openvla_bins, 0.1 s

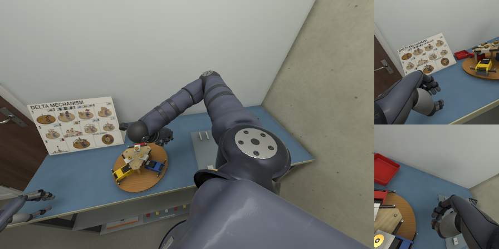R -117 94 612, 6 72 69, 39 -65 65, 1, tips 16 41 121, 23 58 124, 6 58 123, -10 40 63, -21 39 57. L -545 309 489, 27 34 90, 19 90 -40, 20, tips 15 -30 124, 21 -64 126, 4 -64 125, -12 -65 122, -27 -67 110. Base. Head -55 46. Camera 666, 0 -70 -72

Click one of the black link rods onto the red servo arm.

145 124 134 128 134 133 37 128 123 130 129 131 129 128 130 129 128 128 130 128 128 129 128 128 128 128 128 128 52 128 128 128 128 128 128 128 128 128 128 128 128 128 128 128 128 128 128 128 128
